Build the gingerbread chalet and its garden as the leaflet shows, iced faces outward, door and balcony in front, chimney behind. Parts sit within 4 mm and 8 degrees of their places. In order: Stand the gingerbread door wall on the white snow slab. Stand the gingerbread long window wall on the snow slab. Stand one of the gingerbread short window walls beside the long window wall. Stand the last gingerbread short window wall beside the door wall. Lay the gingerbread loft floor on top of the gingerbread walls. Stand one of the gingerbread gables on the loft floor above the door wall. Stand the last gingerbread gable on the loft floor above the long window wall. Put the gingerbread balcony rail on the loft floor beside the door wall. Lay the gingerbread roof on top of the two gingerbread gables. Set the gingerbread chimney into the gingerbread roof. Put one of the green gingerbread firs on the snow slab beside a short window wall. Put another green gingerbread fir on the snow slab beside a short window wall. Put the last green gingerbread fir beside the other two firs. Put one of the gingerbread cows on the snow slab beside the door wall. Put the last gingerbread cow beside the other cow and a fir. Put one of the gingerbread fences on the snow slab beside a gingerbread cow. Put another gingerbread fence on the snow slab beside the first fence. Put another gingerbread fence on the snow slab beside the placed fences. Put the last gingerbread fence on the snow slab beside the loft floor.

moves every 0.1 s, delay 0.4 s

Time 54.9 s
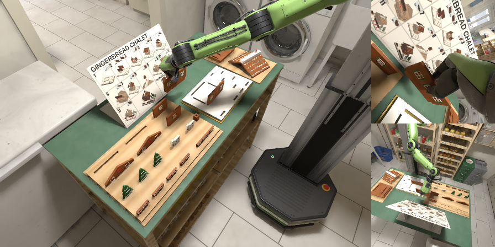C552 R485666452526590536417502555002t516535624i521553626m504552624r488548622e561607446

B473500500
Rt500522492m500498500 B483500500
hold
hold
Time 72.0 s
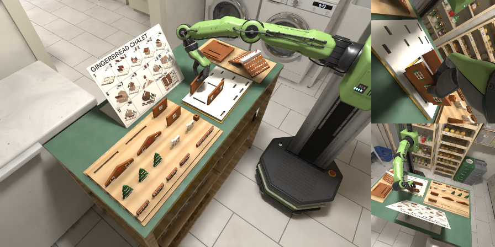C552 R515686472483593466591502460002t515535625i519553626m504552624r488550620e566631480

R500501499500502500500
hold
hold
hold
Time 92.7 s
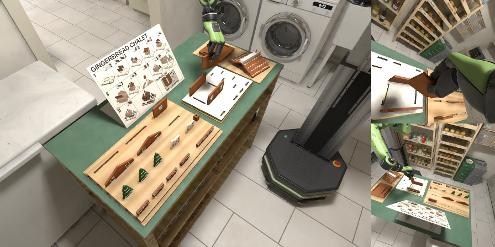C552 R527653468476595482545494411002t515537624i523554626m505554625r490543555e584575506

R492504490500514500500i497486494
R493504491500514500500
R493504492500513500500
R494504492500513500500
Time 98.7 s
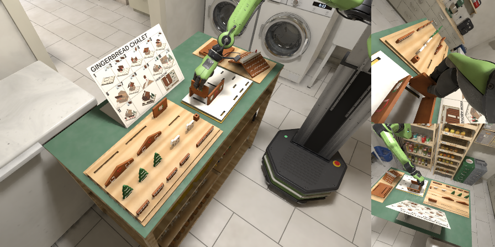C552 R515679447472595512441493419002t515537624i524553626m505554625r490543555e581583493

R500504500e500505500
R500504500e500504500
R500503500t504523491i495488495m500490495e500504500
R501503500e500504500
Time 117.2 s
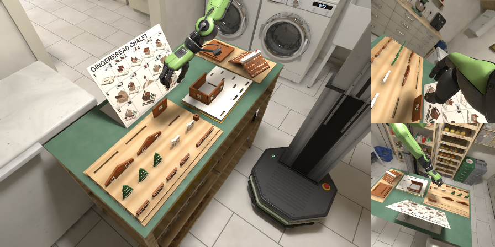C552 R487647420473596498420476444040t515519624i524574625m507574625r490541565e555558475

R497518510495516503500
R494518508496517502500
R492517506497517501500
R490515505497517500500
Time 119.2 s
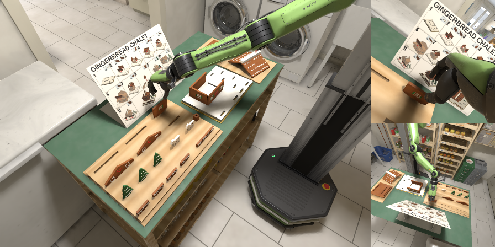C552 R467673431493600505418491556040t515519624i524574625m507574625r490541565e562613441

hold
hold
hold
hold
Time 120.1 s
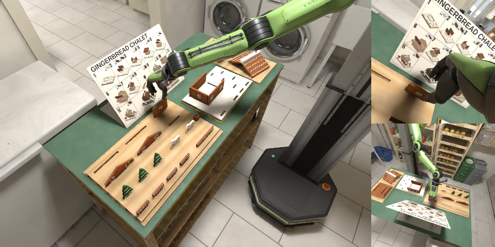C552 R467672430500600503421498561040t515519624i524574625m507574625r490541565e558608436

R500524499e500521499
R500519500e500522501
R500511500e500517502
Re500508501
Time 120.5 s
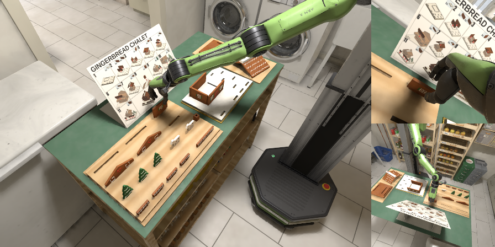C552 R467682430500600502421499561040t515519624i524574625m507574625r490541565e558616435

hold
hold
hold
hold
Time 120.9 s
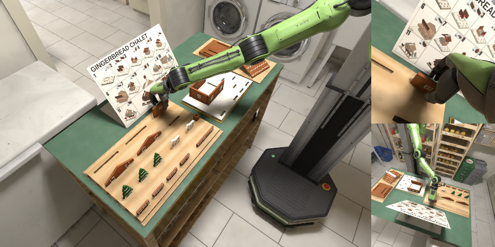C552 R467689430500600503421498561040t515519624i524574625m507574625r490541565e558624436

Rt500505500i500495500m500496500
hold
Rt500505500i500495500m500496500
Rt500504500i500495500m500496500
Rt500504500i500495500m500496500
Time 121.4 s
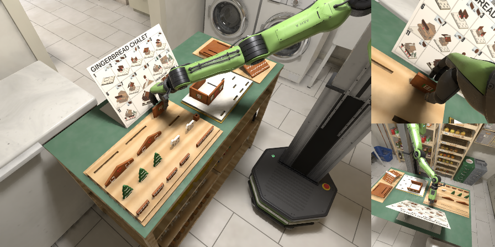C552 R467689430500600503421498562039t515519624i524574625m507574625r490541565e558624436

Rt500504500i500495500m500496500
Rt500504500i500494500m500496500
Rt500504500i500494500m500496500
Rt500504500i500494500m500496500
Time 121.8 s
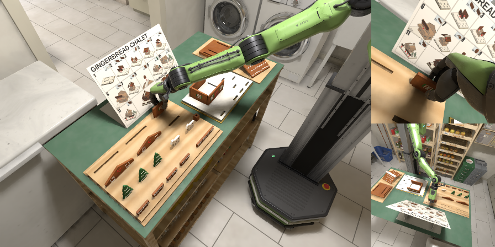C552 R467689430500600503421498561027t515526624i524567626m507569625r490541565e558625436

Rt500504500i500494500m500495500
Rt500504500i500494500m500495500
Rt500505500i500494500m500495500
Rt500505500i500495499m500495500
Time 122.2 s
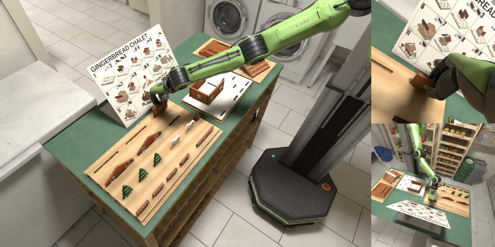C552 R467689430500600503421498561016t515530624i524560626m507564625r490541565e558625436

Rt500500499i500499499m500495500
Rt500499499i499499499m500495500
Rm500495500
Rt500508498i499496499m500500499
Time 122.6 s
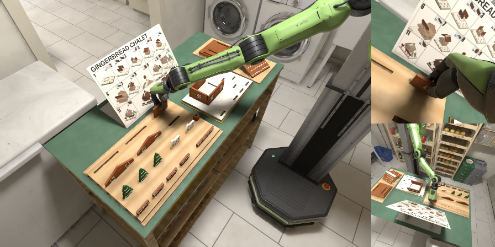C552 R467688430500600503421498562007t515534625i524554626m507558625r490541565e558625436

Rt501514497i499494498m499499498r500500498
Rt501515496i499494498r500500497
R500498499t501512497m499496498
R500492499i498493497r500500497e500493500
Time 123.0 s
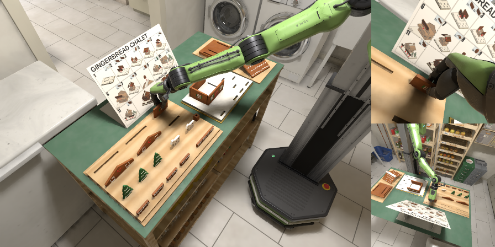C552 R467689430500600503421498562006t515532624i524553626m507553626r490541565e558625436

R500484500i498492497r500500497e500484500
R501476500e500478500
R501472500r500501497e500477501
R501471501e500477502
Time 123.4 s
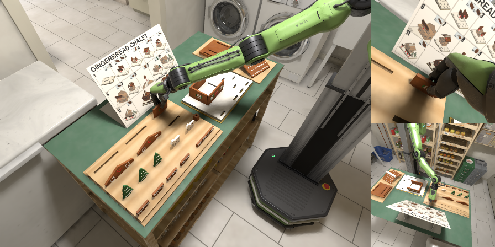C552 R467688430500600503421498562004t515536624i524554626m506555625r490541563e558625436

R500474501e500477501
R500476500r500501498e500477500
R501477500e500477499
R501478500e500478499
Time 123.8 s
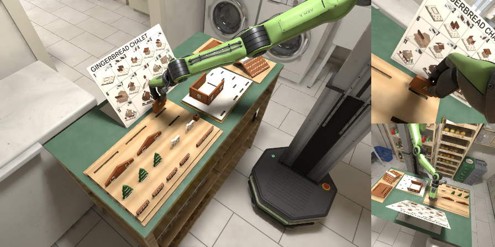C552 R467678430500600503421498562003t515535624i524553626m506555625r490541559e558616436

R501482500e500478498
R501489500e500484498
Re500494499
hold
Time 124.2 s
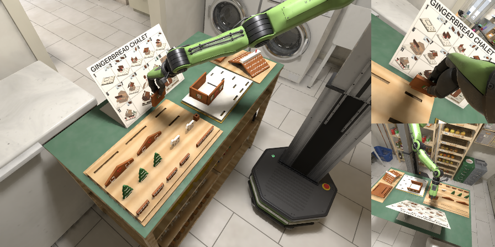C552 R467667430500600503421498562003t515535624i524553626m506555625r490543557e558606436

hold
hold
hold
B498500500
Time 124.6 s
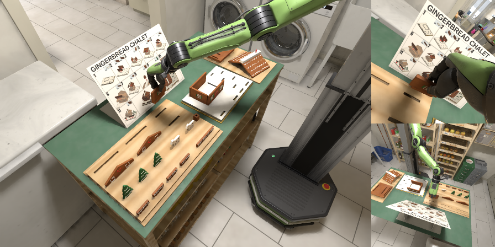C552 R467664430500600503421498561003t515535624i524553626m506555625r490543557e558599436

B490500500
B477500500
B464500500
B454500500
B445500500
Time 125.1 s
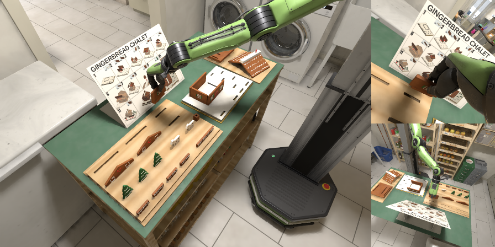C552 R467664430500600503421498561003t515535624i524553626m506555625r490543557e559600436

B439500500
B436500500
Rt503511497i497492497m500496498r500501499 B435500500
B437500500
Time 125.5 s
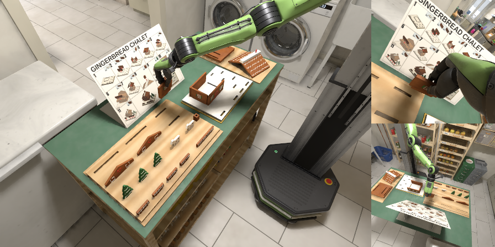C552 R475664440500600503421498561003t515535624i524553626m506555625r490543557e567600447

B441500500
B449500500
R499500498 B459500500
B470500500
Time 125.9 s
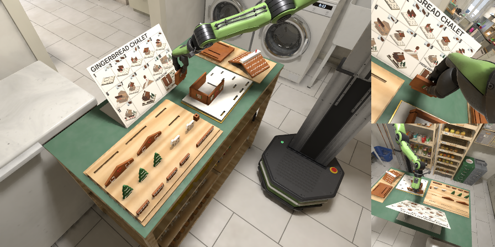C552 R492664462500600503421498561003t515535624i524553626m506555625r490543556e584600468

B482500500
hold
hold
hold
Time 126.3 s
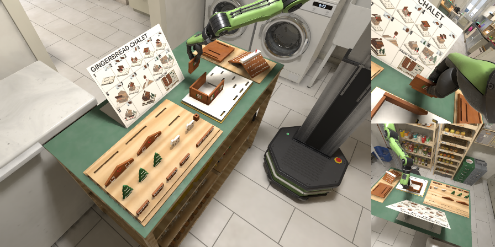C552 R507663480499600502421498561004t515535625i523553626m506555625r490544556e598600485

hold
hold
hold
hold
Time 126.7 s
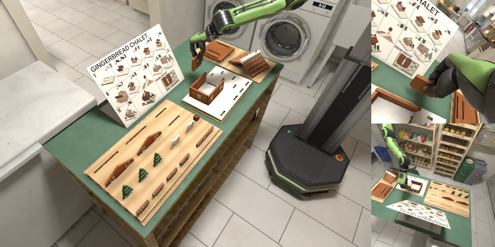C552 R509663483500600502421498561004t515535625i523553626m506555625r490544556e601599488

hold
R499501504501500501500
R499501511501500503500
R500501517502499506500
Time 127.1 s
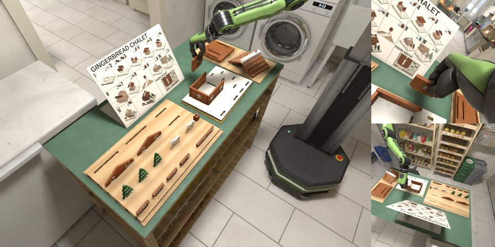C552 R509663483500600503421498561004t515535625i523553626m506555625r490544556e601600488

R500501520503498508500
R500501521503495509500
R499501521503493510500
R501501519503491509500
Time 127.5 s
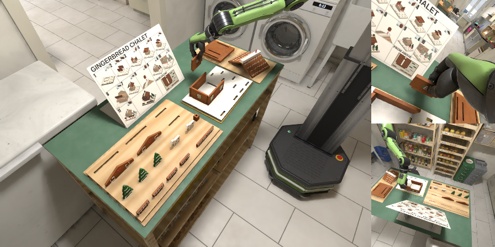C552 R509664484498600504421496561004t515535625i523553626m506555625r490544556e601600490

R503500516503490509500
R505500513502489508500
R507500511502488506500
R508500509502488505500
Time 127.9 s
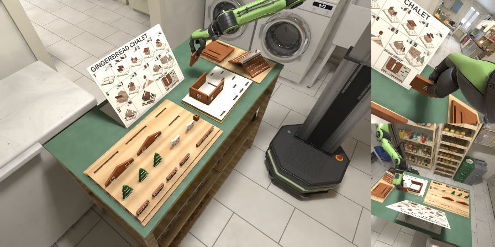C552 R508664493485599507419483556003t515535625i523553626m506555625r490544556e606604502

R509500508502487504500t502510497
R510501507502487503500
R511501507501487502500
R512500506501486502500
